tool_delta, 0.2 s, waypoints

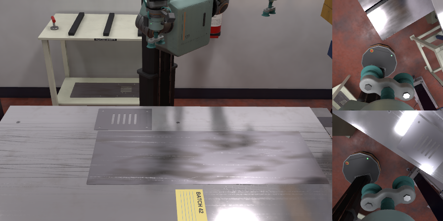R -24 487 1204, 0 100 0, -66 0 -75, 40. L 423 438 1434, 0 100 0, -68 0 -73, 40. Camera 727, 1 53 84, 100 -2 0

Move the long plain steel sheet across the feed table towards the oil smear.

R536513518500500491500 L501501500500500500500
